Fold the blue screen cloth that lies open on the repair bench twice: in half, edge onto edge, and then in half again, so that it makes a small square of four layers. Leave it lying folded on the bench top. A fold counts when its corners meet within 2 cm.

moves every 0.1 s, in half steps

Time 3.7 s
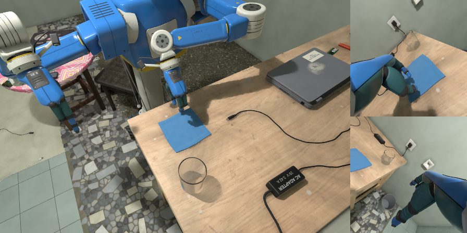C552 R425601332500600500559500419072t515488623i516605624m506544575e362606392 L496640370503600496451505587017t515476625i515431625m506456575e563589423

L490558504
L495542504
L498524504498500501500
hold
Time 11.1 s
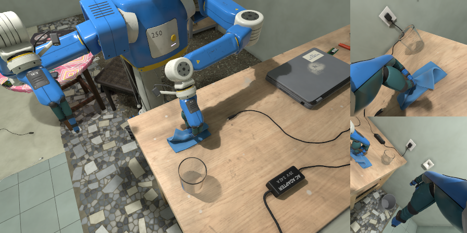C552 R425601332500600500559500419072t515488623i516605624m506544575e362606392 L509648347500600500452500588000t516461623i516445624m507455562e562596423

L495498518
L496506517
R504496505500498500500t500505501i500495501 L499516508
R521498506500492500500t500512501i500489501 L501518504
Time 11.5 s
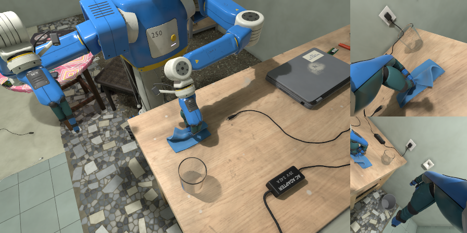C552 R425601333500600500559500419070t515489623i516604624m506544575e362606392 L508649349500600499452501588000t516461623i516445624m507455562e563597423

R541498507499484498500t500513501i500486501 L500514503
R562500510497474497500t500513500i500487500 L501506502497500497500t500491497i501509497m500500502
R579502511499466496500t500512500i500487500 L502502499493500495500t500501500i500499500m500501507
R586508512499462496500t500513500i500487500 L503500495490500495500t499508501i499493501m500500507
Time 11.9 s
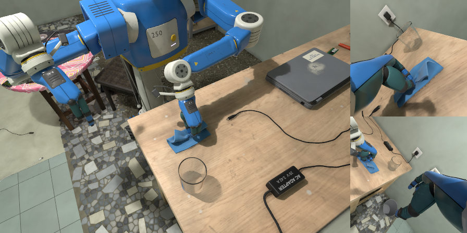C552 R436602334501600500571499430044t515506624i516586625m506544575e364602388 L508651349502600498452503588000t516461623i516444624m507456565e563598423

R586510512499460496500t500513500i500487500 L505498493489500494500t499510501i499491501m499501509
R583514512500460494500t500511500i500490500 L506498495488500492500t500513501i499488501
R580516512500460494500t500508500i500495500 L503496497488500492500t500511500i500493500
R577520512499460493500t500502500i500497500e517456483 L503490500490500495500t500511500i500495500m500500501
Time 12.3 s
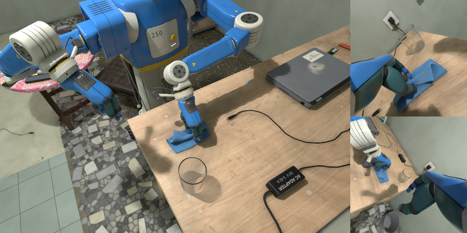C552 R453605335504600501588497452024t515519624i516573625m506544575e368595384 L509651347506599490452512587012t515472624i515433625m506457574e563598423

R577524512498460494500t500502500i499499500e520448483 L501478502t500510500
R572528512498462494500t500502500i500496500m500500499 L504460505t500508501
R569528511498462494500t501510498i501489498m500500497 L507444508t500502501e506468500
R558528508500466494500t500504499i500496499m500500499e530454479 L513432515501502502500t500496500e518460508
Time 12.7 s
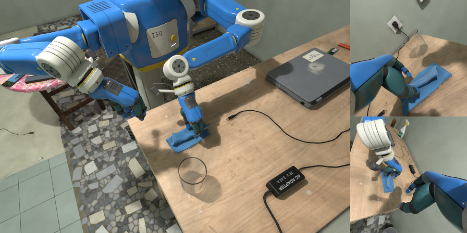C552 R468611337506600501597494477018t515523624i516568625m506544573e372583380 L510645347507599488452514587023t515482624i516431625m506457574e564594423

R548528506500468494500t499499500i499504500m500500501e531506465 L521426524504504502500t500494500e525458516
R548530506498468494500t499495501i499507501 L529428536505504503500e535464525
R549536507498466494500 L539430548505506503500e549466537
R550544509499462496500 L549436561507506502500e558468548
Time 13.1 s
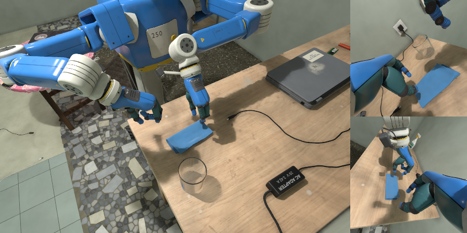C552 R477618338509600502600491500020t515522624i515571625m506544574e379590372 L515631353505599490455511589018t515476624i516431625m506457574e571586428

R548546509499462496500 L557444570507506502500e563474556
R545548508499460496500 L562452576505506503500e565480565
R538552507499462496500 L564462579505506503500
R532556506497462497500 L563470580507506502500
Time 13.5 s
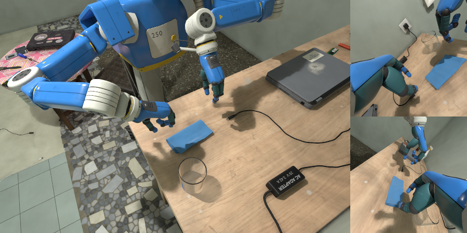C552 R486628339511599505596488526021t515522624i515572625m506544574e389604364 L527622367503600494459507591017t515476624i516431625m506457574e584582441

R527558506497462497500 L564476582507504502500
R520558504499468496500 L564480582507504502500
R514556504500480497500 L566486583505504503500
R508550503500490500500 L560488577505504503500
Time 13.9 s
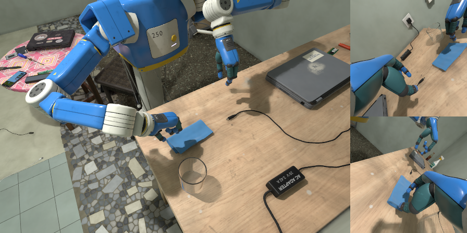C552 R491640339512599507588486546021t515522624i515572625m506544574e396614361 L540618383501600497462503592017t515476624i516431625m506457574e596582459

R504540505 L551492567504504502500e533496586
R501526504 L539494551e521490569
R500514503 L527498537503502500500e514498549
L518498524e509502532
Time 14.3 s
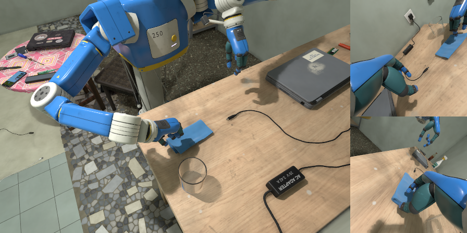C552 R491647339512599507587486548021t515522624i515572625m506544574e397617361 L548617394500600499464501593017t515476624i516431625m506457574e601581473

L511498512
hold
hold
hold
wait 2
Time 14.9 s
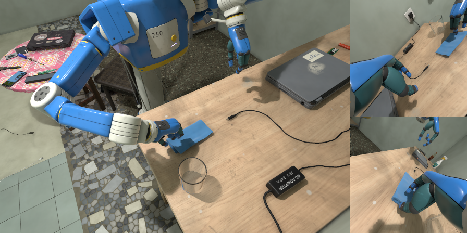C552 R491647339512599507587486548021t515522624i515572625m506544574e397617361 L550617395500600500464500593017t515476624i516431625m506457574e602581475

R500494503
R500492503
hold
hold
hold
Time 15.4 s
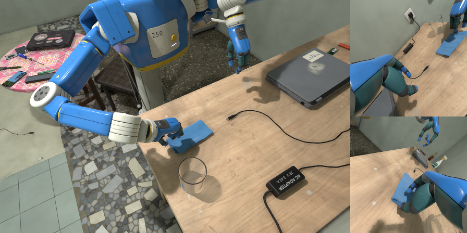C552 R491646339512599507587486548021t515522624i515572625m506544574e397616361 L550617395500600500464500593017t515476624i516431625m506457574e602581475

R516496494497502497500
R536496484493504492500
R557498471494506490500
R569500466492508488500
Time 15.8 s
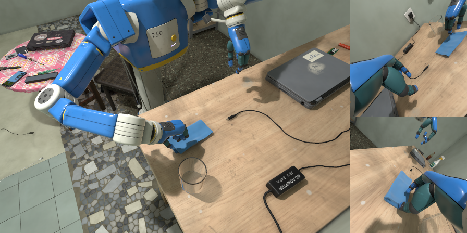C552 R498646336516599504587484546021t515522624i515572625m506544574e401618360 L550617395500600500464500593017t515476624i516431625m506457574e602581475

R563508469492508488500
R548518476492506491500
R526522487 L498496504
R510522496
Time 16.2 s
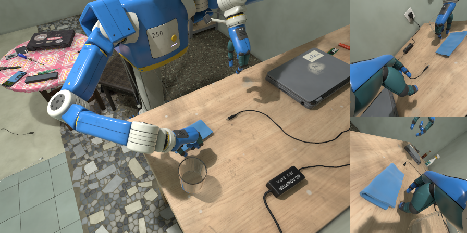C552 R508650330522598499588481543021t515522624i515572625m506544574e409622358 L550617395500600500464500593017t515476624i516431625m506457574e602581475

R498514501e498502501
hold
hold
hold
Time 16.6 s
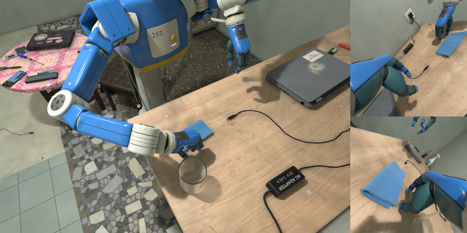C552 R508652330522598499588481543020t515523624i515572625m506544574e408622358 L550617395500600500464500593017t515476624i516431625m506457574e602581475

R494496508t501499500
R489496512
R486494515t501498500
R488494513
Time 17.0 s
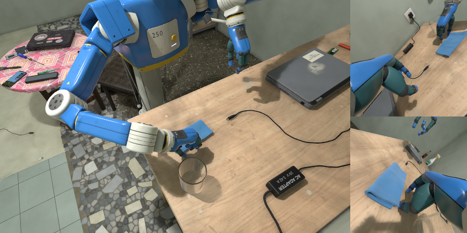C552 R506651332522598499588481543021t515522624i515572625m506544574e406622359 L550617395500600500464500593017t515476624i516431625m506457574e602581475

R489496512t500499500
R491498511
R495494507t500501500
R500486500
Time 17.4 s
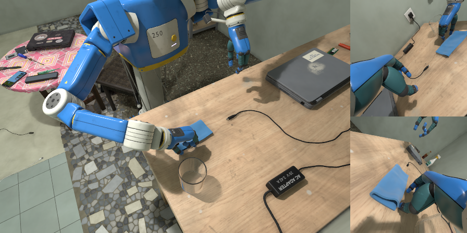C552 R504651333522598499588481543021t515521624i515572625m506544574e404622360 L550617395500600500464500593017t515476624i516431625m506457574e602581475

R500472497
R497462497
R497470500
hold
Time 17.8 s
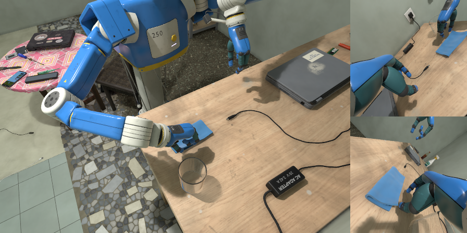C552 R504646332522598499588481543021t515522624i515572625m506544574e404620359 L550617395500600500464500593017t515476624i516431625m506457574e601581475

hold
hold
hold
R508496501500500503500
R515494502500498506500
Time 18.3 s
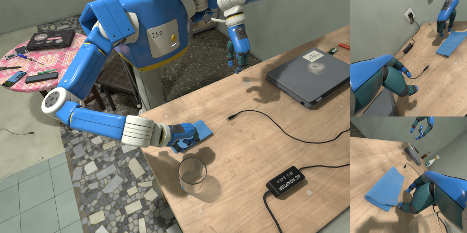C552 R505646332521598499588482543021t515522624i515572625m506544574e405620358 L549617395500600500464500593017t515476624i516431625m506457574e602581475

R517488520499496511500
R511486543500492518500
R494490566500490521500
R477500576500490524500
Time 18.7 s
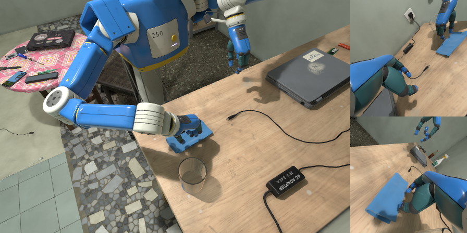C552 R505644341508600500587493548021t515522624i515572625m506544574e408617356 L550617395500600500464500593017t515476624i516431625m506457574e602581475

R467510566499494520500
R472514546501496513500
R483512526
hold
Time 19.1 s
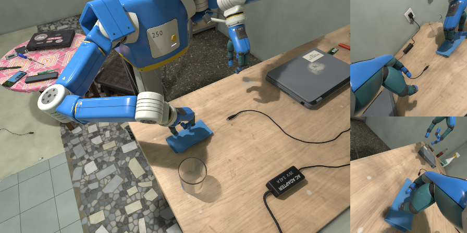C552 R501647349501600500586500550021t515522624i515572625m506544574e405616357 L550617395500600500464500593017t515476624i516431625m506457574e602581475

R500498503
hold
hold
R500504503
R500512503e500500500
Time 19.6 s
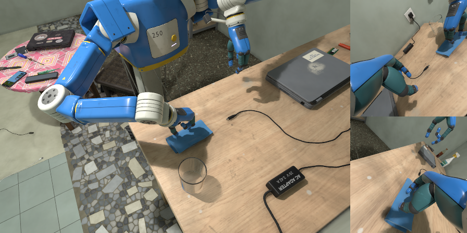C552 R501648349501600500586499550021t515522624i515572625m506544574e405616357 L550617395500600500464500593017t515476624i516431625m506457574e601581475

R498514501
R498508501498500501500
R498502504
R498498510
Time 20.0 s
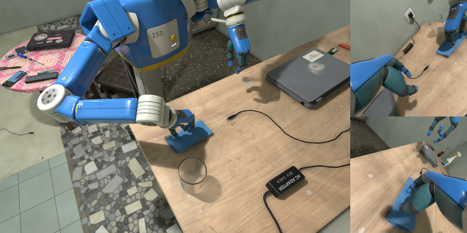C552 R500650349500600500586500550021t515522624i515572625m506544574e404616357 L550617395500600500464500593017t515476624i516431625m506457574e601581475

R495496512
R495496512
R497494508
R497488503
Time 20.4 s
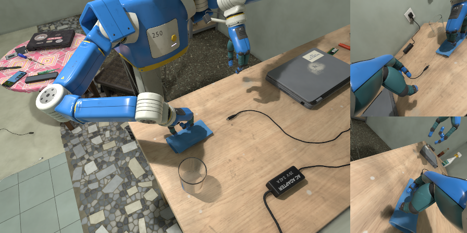C552 R500650351500600500586500550021t515522624i515572625m506544574e403616358 L550617395500600500464500593017t515476624i516431625m506457574e601581475

R499478498503498497500
R493472492505498493500
R478478469506498489500
R461488444508498488500
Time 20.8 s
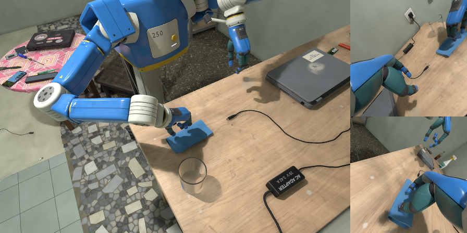C552 R497646347505600503586494551021t515522624i515572625m506544574e402615358 L550617395500600500464500593017t515476624i516431625m506457574e602581475

R459498435508496488500
R464506444506496489500
R478508466505498493500
hold
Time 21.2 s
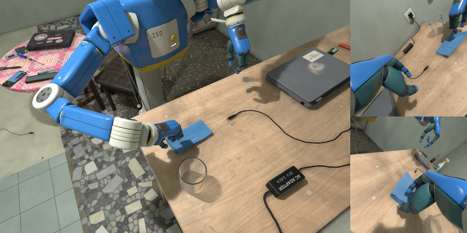C552 R491647337512599508584486552021t515522624i515572625m506544574e399617360 L549617395500600500464500593017t515476624i516431625m506457574e602581475

hold
hold
hold
hold
R501500502
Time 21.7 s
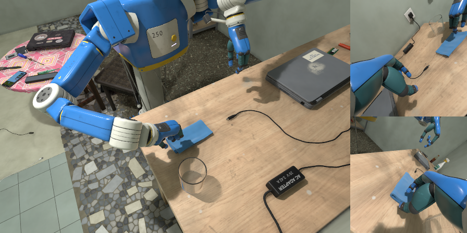C552 R491647337512599508584486552021t515522624i515572625m506544574e399617360 L550617395500600500464500593017t515476624i516431625m506457574e602581475

R503504503
R503506503
R503506503
R501506502
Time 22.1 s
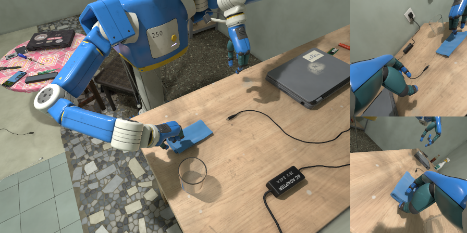C552 R492649337512599508584486553021t515522624i515572625m506544574e399617360 L550617395500600500464500593017t515476624i516431625m506457574e602581475

R501506502
R501506502
R501506502
R500508503
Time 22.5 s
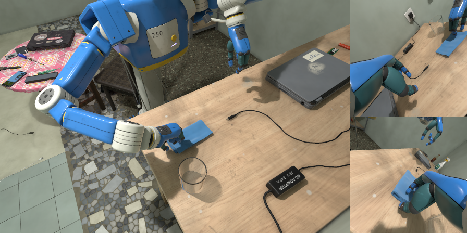C552 R492650337512599508584486552021t515522624i515572625m506544574e400618360 L550617395500600500464500593017t515476624i516431625m506457574e602581475

R500508503
R500508503
R500510503
R500510503
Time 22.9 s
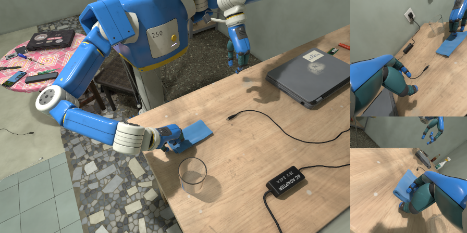C552 R492652337512599507584486552020t515522624i515572625m506544574e400619361 L549617395500600500464500593017t515476624i516431625m506457574e602581475

R500496503
hold
hold
hold
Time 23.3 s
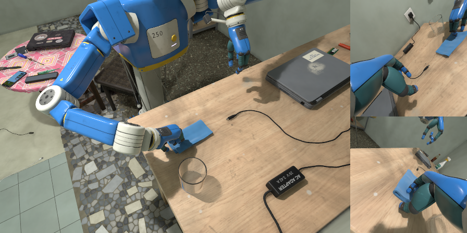C552 R492652337511599508584486552020t515522624i515572625m506544574e400619361 L550617395500600500464500593017t515476624i516431625m506457574e601581475

hold
hold
R501498502
R503502503498502501500
R501502504499502498500
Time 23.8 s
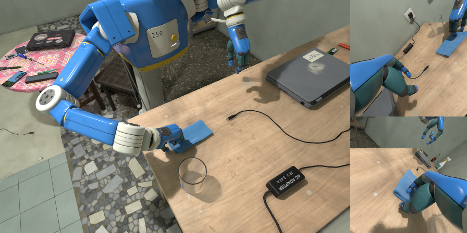C552 R492652337511599507584486552021t516522624i515572625m506544574e400619361 L550617395500600500464500593017t515476624i516431625m506457574e602581475

R502502506500502497500t500505500i501496500m500500499
R505502506503500495500t501509499i501492499m500500497
R508504506505500493500t501513498i501488498
R508502506505500493500t500508498i500492498m500500497
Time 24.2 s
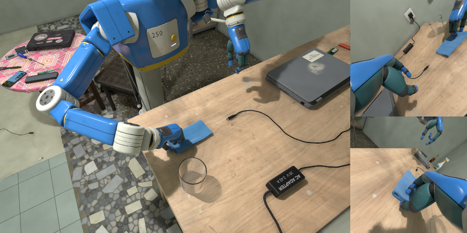C552 R493652338514599508584483552010t516529623i516565624m506544572e399620361 L549617395500600500464500593017t515476624i516431625m506457574e602581475

R505502506505500493500t500509498i501491498m500500497
R505500506503500495500t500507499m500500497
R505500506503500495500m500500497
R507500508503500495500t500505499i500495499m500500497
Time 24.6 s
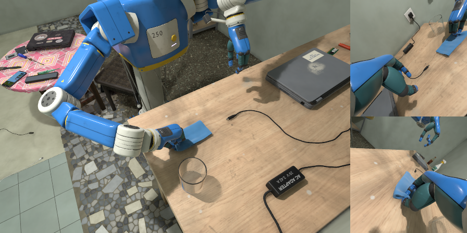C552 R494653339518598511583479551000t516536622i517558623m506544568e400622362 L550617395500600500464500593017t515476624i516431625m506457574e602581475

R507502508505500493500t500506499i500494499m500500497
R508502506503500495500m500500497
Rt501507498i501494498m500500497
Rt501508498i501494498m500501498
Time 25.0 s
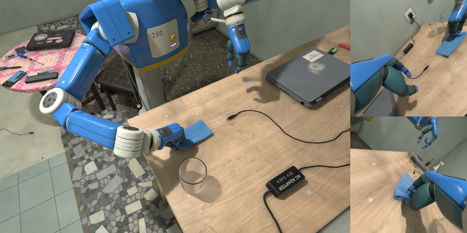C552 R496652339522597513583475550000t515536623i517556623m507544564e400624362 L549617395500600500464500593017t515476624i516431625m506457574e602581475

hold
Rm500501499
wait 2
R507482508495500507500i501493499
R515460511491500514500i501493498
R523444517487500519500t502509498
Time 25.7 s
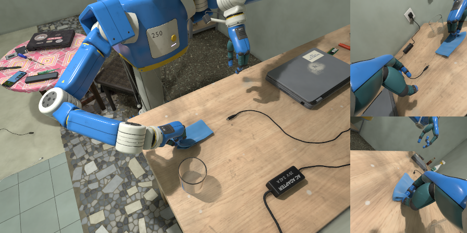C552 R497650340517598510584480551000t514537623i517555624m507545562e401621361 L549617395500600500464500593017t515476624i516431625m506457574e601581475

R526446520487500519500i501493497
R531450523487500519500i501493498
R534456523487500519500t502509497
R538464525489500521500t502510497i501492498
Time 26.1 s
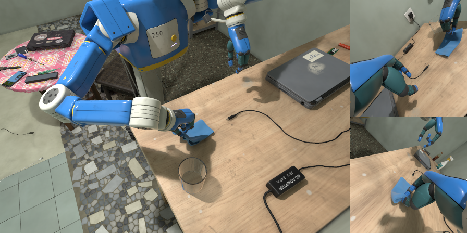C552 R502640343504600502585496552000t514537623i517555624m507545562e408614356 L550617395500600500464500593017t515476624i516431625m506457574e602581475

R541472528489500521500
R539484529487498519500i501492497
R539494529487498519500t502511496i501492497
R538504528487500519500
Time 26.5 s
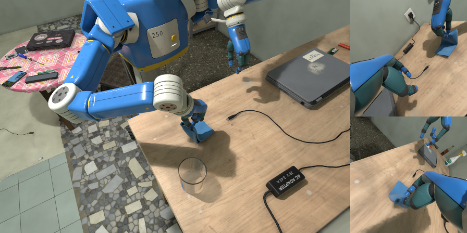C552 R509637348490599494584512552000t514537624i517554624m507545562e419610352 L550617395500600500464500593017t515476624i516431625m506457574e601581475

R537514526487500519500
R533524522487500519500
R528530520487500519500
R523538517487500519500
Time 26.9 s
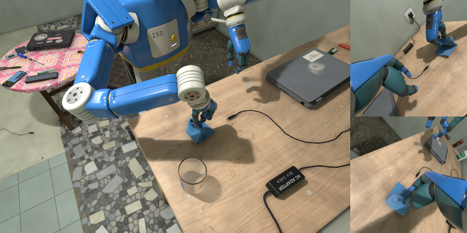C552 R516642352476596485582528551000t514537624i517554624m507545562e431609350 L550617395500600500464500593017t515476624i516431625m506457574e601581475

R518540514489500518500
R509526511
R502510506495500504500
hold
